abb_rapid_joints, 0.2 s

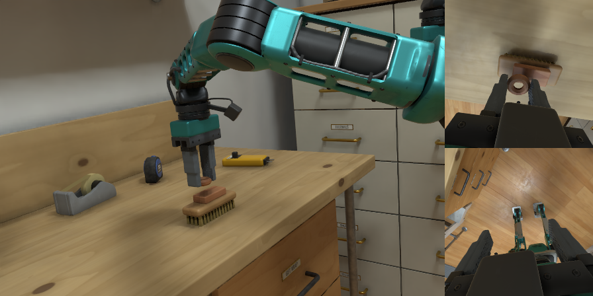R joints 109 3 -79 79 -73 104 -100, 406 55 216, 0 0 -100, 0 -100 0, 94. L joints -35 118 16 72 119 -78 36, 429 557 90, -1 0 -100, 71 -71 -1, 37. Torso joints 156. Camera -436 601 327, 97 -10 -20, -13 -99 -11
T_ROB_R: MoveAbsJ [109.0,2.7,-79.5,78.6,-73.2,104.3,-100.2], vmax, fine, tool0;
T_ROB_R: g_MoveTo 94.0;
T_ROB_L: MoveAbsJ [-34.6,117.5,15.6,71.9,118.6,-78.2,35.7], vmax, fine, tool0;
T_ROB_L: g_MoveTo 36.7;
Set_torso [155.7];

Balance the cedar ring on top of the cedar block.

T_ROB_L: MoveAbsJ [-38.3,120.0,17.8,70.7,120.7,-76.8,36.6], vmax, fine, tool0;
T_ROB_L: g_MoveTo 28.0;
